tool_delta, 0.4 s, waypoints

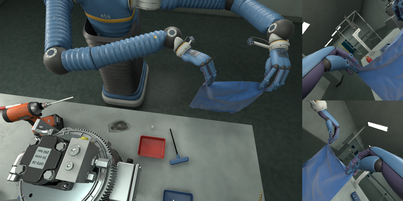R 244 555 387, 45 75 -49, 51 -67 -55, 0, tips 14 37 144, 20 47 143, 6 47 144, -10 42 137. L 467 555 358, -13 82 -56, 18 58 80, 0, tips 13 -39 143, 27 -41 142, 5 -48 144, -11 -42 137. Camera 837, 1 88 47, 100 -1 0

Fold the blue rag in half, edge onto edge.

R502461542t504530494i499483491m499488494r500501500 L500535547t505470493i492513492m500513494
